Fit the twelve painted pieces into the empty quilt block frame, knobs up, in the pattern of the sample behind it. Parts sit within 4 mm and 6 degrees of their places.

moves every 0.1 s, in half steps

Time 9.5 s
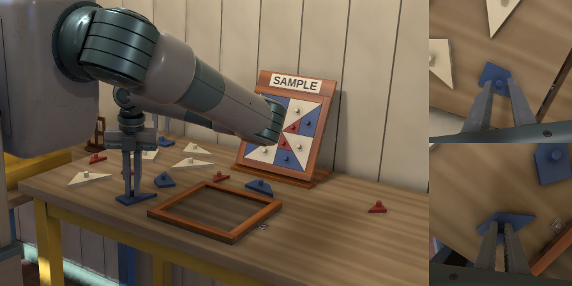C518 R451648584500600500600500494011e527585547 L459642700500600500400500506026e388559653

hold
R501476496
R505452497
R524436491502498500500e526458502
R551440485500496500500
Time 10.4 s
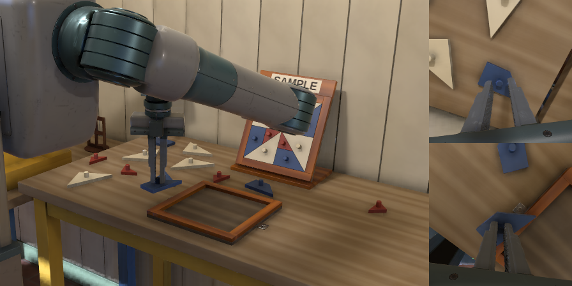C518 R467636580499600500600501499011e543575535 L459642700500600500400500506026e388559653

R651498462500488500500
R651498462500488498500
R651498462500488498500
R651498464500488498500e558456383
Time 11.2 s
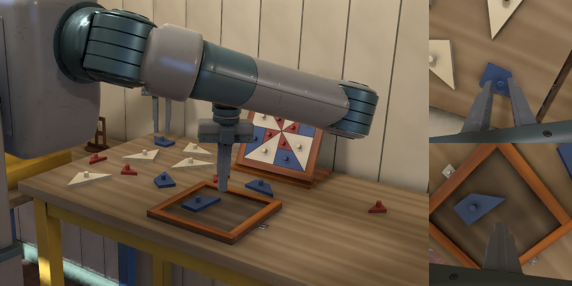C518 R505636570498600501599502511000e561566506 L459641699500600500400500506026e388559653

hold
hold
R486500498500500500526
R471500502
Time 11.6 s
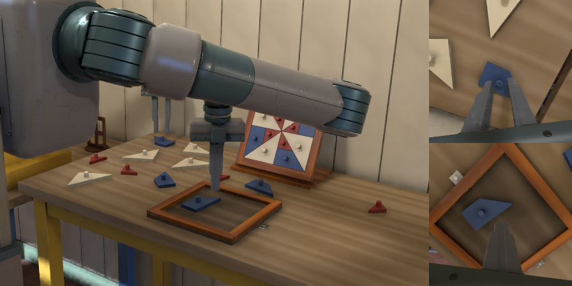C518 R503636571499600500600501510002e560567507 L459641700500600500400500506026e388559653

R446504510500498500500
R435506513
R448504509500498498500
hold
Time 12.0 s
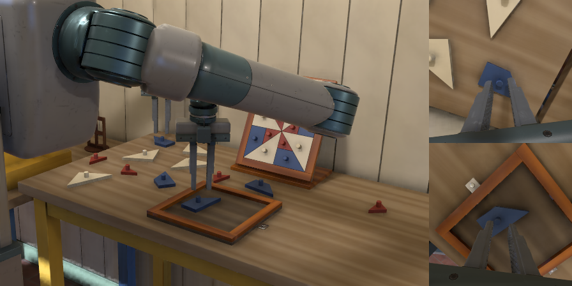C518 R494637573500600500599500511026e556569515 L459642700500600500400500506026e388559653

R492498499
hold
hold
R498520500
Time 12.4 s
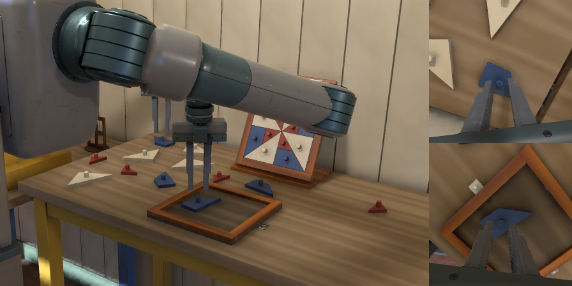C518 R493637573500600500599500511026e556570516 L459641700500600500400500506026e388559653

R498540500
R500546498
R500534498
R500520498
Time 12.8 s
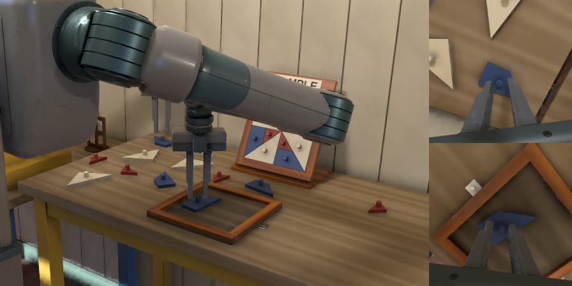C518 R493644573500600500599500511026e555574515 L459642700500600500400500506026e388559653

R498510498
R498504498
hold
hold
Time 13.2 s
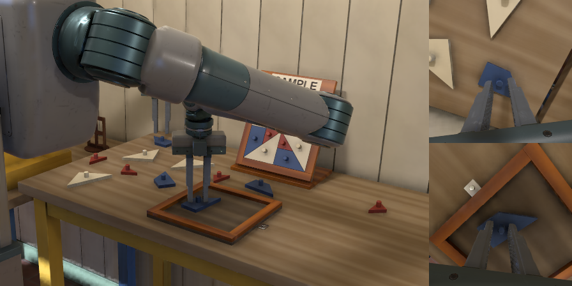C518 R493646573500600500599500511026e555574515 L459641700500600500400500506026e388559653

R500498498500500500474
hold
hold
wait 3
R498476498
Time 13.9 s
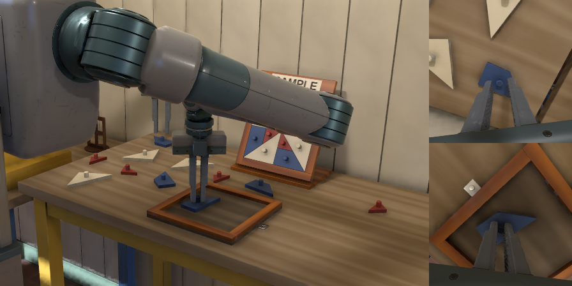C518 R493646573500600500599500511011e555574515 L459642700500600500400500506026e388559653

R503454496
R521444493502498500500
R546454487500494500500
R584472478500492500500
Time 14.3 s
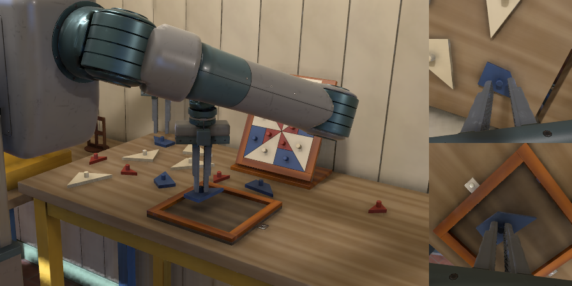C518 R496638572500600501599500512011e557570513 L459642700500600500400500506026e388559653

R613486472500490500500
R626494470500490500500
R618498471500490500500
R591502475500490500500
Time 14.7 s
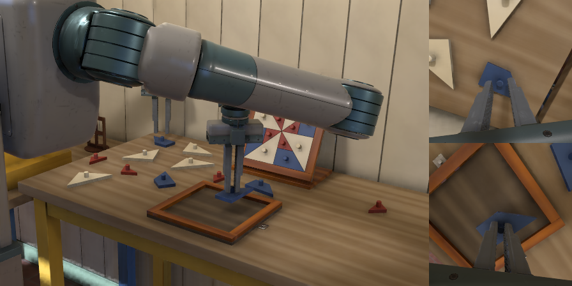C518 R516636567499600500598501518011e564564497 L459641700500600500400500506026e388559653

R563508483
R534524491
R513538496e499508496
R502534498500500498500e497510504
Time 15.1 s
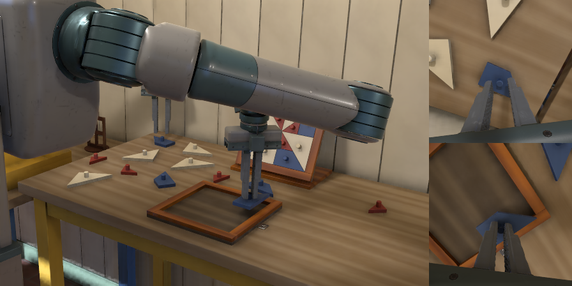C518 R525640565499600500598501521011e565564490 L459641700500600500400500506026e388559653

hold
hold
hold
hold
hold
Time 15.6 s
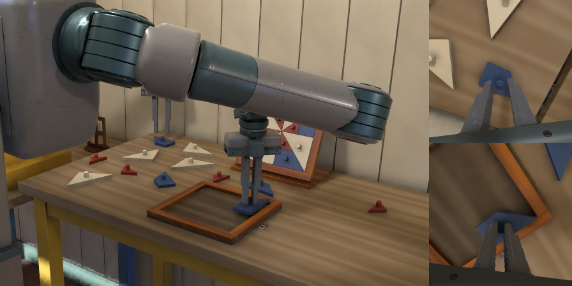C518 R525643565500600500598500521011e565564491 L459641700500600500400500506026e388559653

R498498500
R496498499
hold
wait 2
R500500498 L500510498
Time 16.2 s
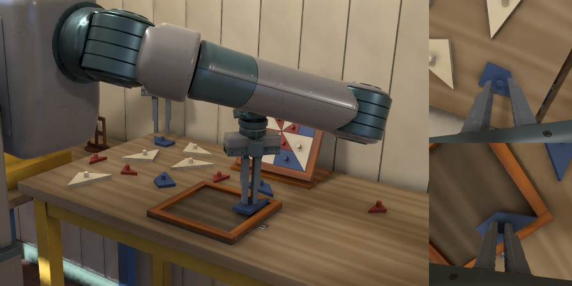C518 R525643565500600500598500521011e565564491 L459641700500600500400500506026e388559653

R500502498 L500524498
R502508498 L500530498
R500512500 L500526498
R502514498 L500516498
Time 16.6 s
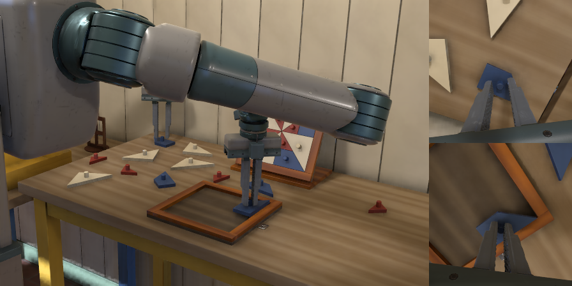C518 R525644565500600500598500521011e565565491 L459646700500600500400500506026e390562652

R504512499 L498510498
R504508499
L498500498
hold
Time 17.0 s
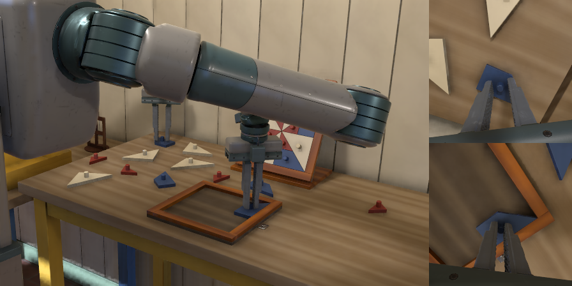C518 R526646565500600500598500521011e565566491 L459648700500600500400500506026e390562652

hold
hold
hold
L498498500
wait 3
R498500498500500500515 L498498498500500500474
hold
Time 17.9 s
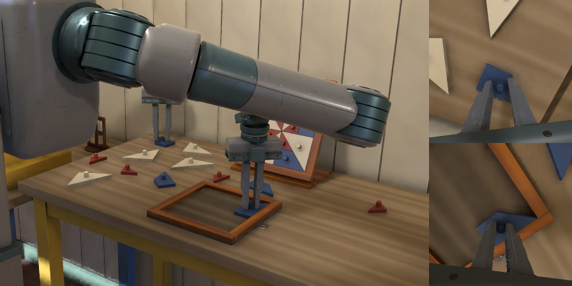C518 R526646565500600500598500521027e565566491 L459648700500600500400500506026e390562652

hold
hold
hold
hold
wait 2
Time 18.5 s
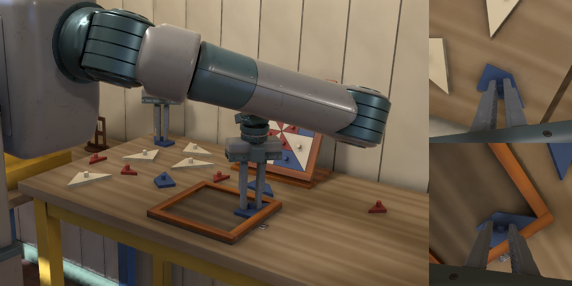C518 R526646565500600500598500521026e565566491 L459648700500600500400500506012e390562652

R500476498 L498474498
R502454498 L499450494500498500500
R514442502500498500500 L502434474500492500500
R530450504500496500500 L508438447500482500500
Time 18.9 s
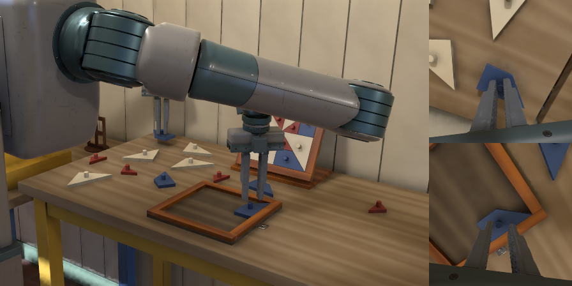C518 R527640566500600500598500521026e565563490 L459642699500600500400500505012e388559653

R555470508500494500500 L518458406500468500500
R577486511500494500500 L525478372500456500500
R591496513500492500500 L530492353498448500500
R595498512500492500500 L531498345498444500500
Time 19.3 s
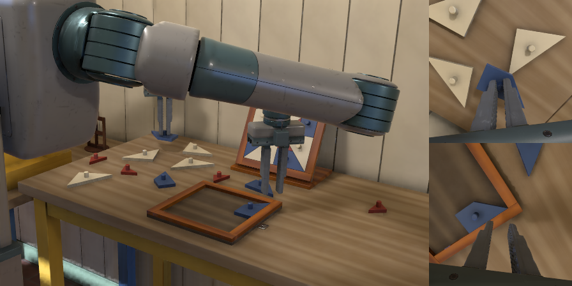C518 R541637568499600500597501526026e567559487 L464636676500600501403500477012e382558655

R595498512500492500500 L529500343496444499500
R595498514500492498500 L529500343498444500500
R595498514500492498500 L531498343498444500500
R595496516500492498500e501488508 L531500345498444500500
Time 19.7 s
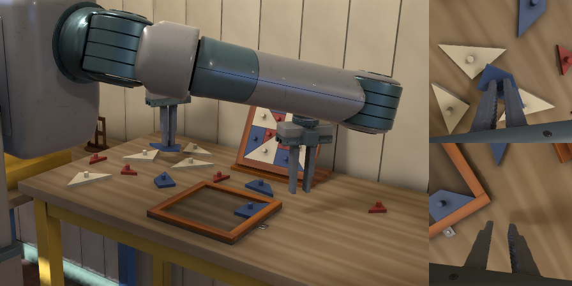C518 R558637570499600500595501531026e567558486 L469636649500600501416500445012e383562654

R597498514502492498500e500490512 L531500343498444500500
R595498516502492498500e499490518 L529500345498444500500
R595498514500492498500 L529498343498444500500
R595496516500492498500 L529498345498446500500
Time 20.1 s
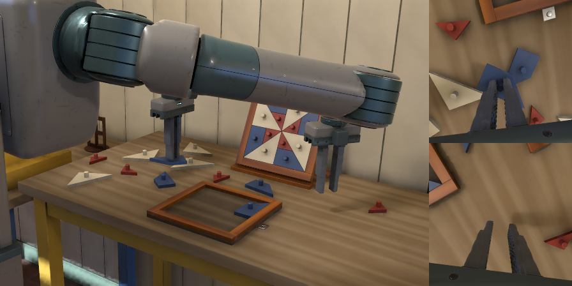C518 R575637573499600500594501535026e567556488 L474636622500600501439501420012e392567650

R593496514500492498500 L531498347498446500500
R593498514500492498500 L531500347498444500500
R593500514500492498500 L531498347498444500500
R593506514500492498500 L529498347498444500500
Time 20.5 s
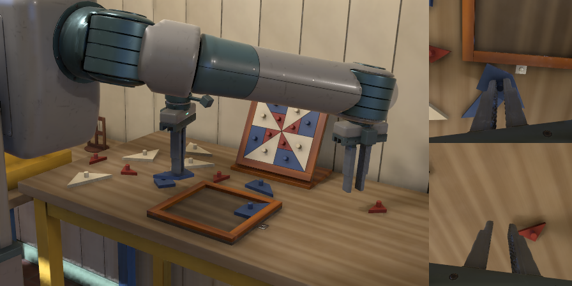C518 R592637575498600500592502540026e566556494 L479636595500600500469500405012e407575643

R587514515501492496500 L527498356500448500500e595526443
R577524513501492496500 L523498372500454500500e589508448
R561524511 L517500401500464500500e569502460
R546520507500496498500 L510506431498474500500
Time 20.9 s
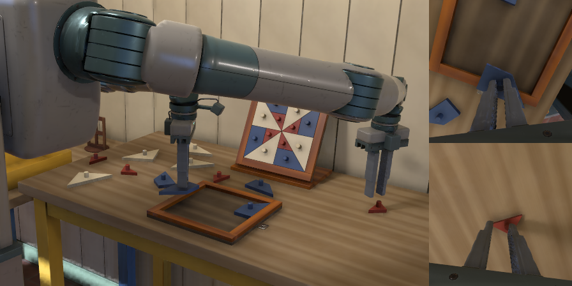C518 R606641577499600500590501544026e564557504 L484637573500600500495500400012e423578633

R526510504 L504524462
L498538484
L496534497
hold
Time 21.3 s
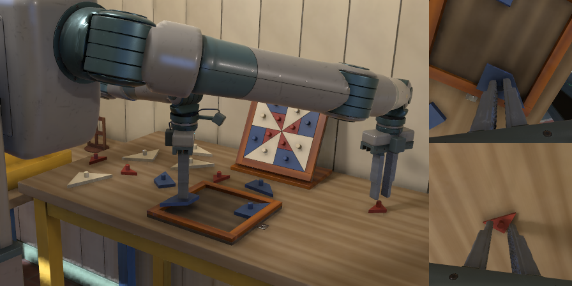C518 R608642578499600500590501545026e563558507 L484642570499600499499499400012e424582630

R496498497500500498500 L498504500
hold
hold
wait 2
R496496501
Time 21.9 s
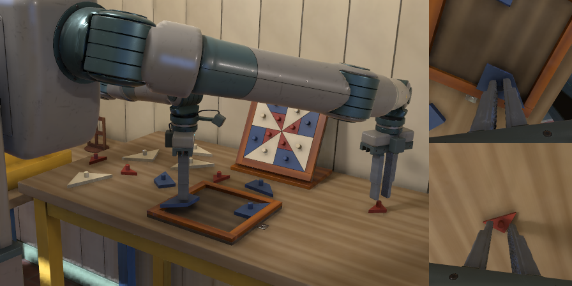C518 R608642577500600500590500545026e563558507 L484643570500600499499499400012e424582630

R496494501 L496498501
hold
hold
hold
R496508499 L500500500
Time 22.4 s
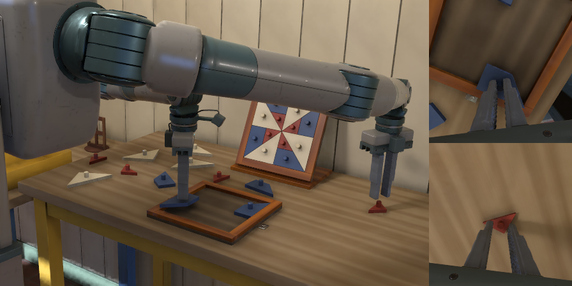C518 R608642578500600500590500545026e563558507 L484642570500600499499499400012e424582630

R496520499 L502504500
R496528499 L502510500
R496524499 L498514500
R496516497 L494514501
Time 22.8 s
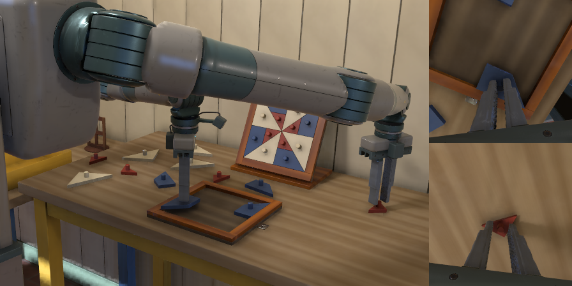C518 R608646578500600500589500545026e562560508 L484644571500600499499499400012e424583630

R496508497 L490512501
hold
hold
hold
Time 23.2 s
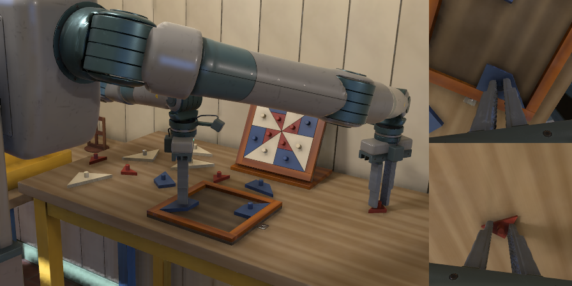C518 R608648578500600500590500545026e562561508 L484646571500600499499499400012e423584630

R496496499500500500474 L496500499502500500515
hold
hold
hold
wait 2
